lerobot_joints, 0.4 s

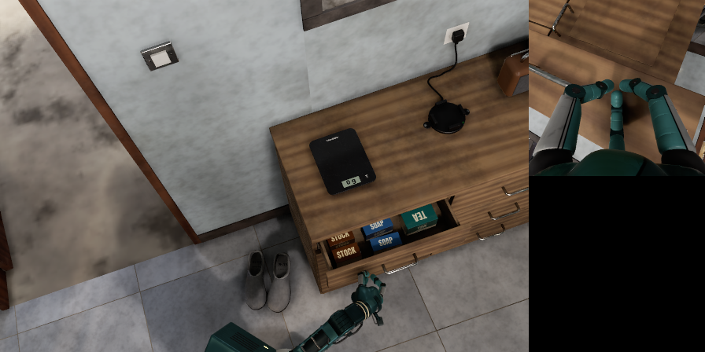R joints 74 3 113 3 -54 -119, 300 -437 675, 73 -35 -59, 42 91 -1, 9, tips 0 -14 152, 12 7 152, -9 5 151. Torso joints 428. Camera -188 -184 2588, 45 -2 -89, -30 -95 -13
{"j1.pos": 74.4, "j2.pos": 3.4, "j3.pos": 113.4, "j4.pos": 3.4, "j5.pos": -53.5, "j6.pos": -118.8, "grip.pos": 6, "thumb_x.pos": 0.0, "thumb_y.pos": -14.3, "thumb_z.pos": 152.2, "index_x.pos": 11.9, "index_y.pos": 6.9, "index_z.pos": 152.4, "middle_x.pos": -8.8, "middle_y.pos": 5.1, "middle_z.pos": 150.8, "t1.pos": 427.5}

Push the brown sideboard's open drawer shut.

{"j1.pos": 61.1, "j2.pos": 8.5, "j3.pos": 107.4, "j4.pos": -11.1, "j5.pos": -53.6, "j6.pos": -103.8, "grip.pos": 11, "thumb_x.pos": 0.0, "thumb_y.pos": -14.3, "thumb_z.pos": 152.1, "index_x.pos": 11.9, "index_y.pos": 7.6, "index_z.pos": 152.5, "middle_x.pos": -17.8, "middle_y.pos": 10.0, "middle_z.pos": 154.8, "t1.pos": 427.6}
